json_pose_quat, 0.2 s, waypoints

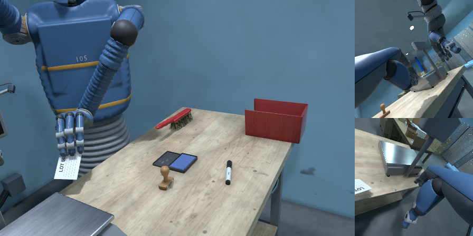R 804 -290 960, 0 0 -100, 100 0 0, 154, tips 26 -17 196, 37 167 198, 7 168 200, -22 169 194. L 700 -73 940, 86 -8 -51, -51 4 -86, 0, tips 27 -63 197, 36 -85 200, 7 -84 198, -22 -82 194. Camera 1718 123 1439, -90 19 -39, 24 97 -8
{"right": {"position": [0.804, -0.290, 0.960], "rotation": [0.002, -0.707, -0.707, 0.001], "gripper": 0.154, "thumb": [0.026, -0.017, 0.196], "index": [0.037, 0.167, 0.198], "middle": [0.007, 0.168, 0.200], "ring": [-0.022, 0.169, 0.194]}, "left": {"position": [0.700, -0.073, 0.940], "rotation": [0.334, -0.587, 0.640, -0.366], "gripper": 0.000, "thumb": [0.027, -0.063, 0.197], "index": [0.036, -0.085, 0.200], "middle": [0.007, -0.084, 0.198], "ring": [-0.022, -0.082, 0.194]}}

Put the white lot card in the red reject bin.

{"right": {"rotation": [0.000, -0.707, -0.707, 0.001], "index": [0.037, 0.167, 0.199], "ring": [-0.022, 0.168, 0.194]}, "left": {"position": [0.707, -0.073, 0.960], "rotation": [0.337, -0.586, 0.638, -0.370], "thumb": [0.029, -0.083, 0.190], "index": [0.036, -0.071, 0.195], "middle": [0.007, -0.080, 0.196], "ring": [-0.022, -0.080, 0.192]}}
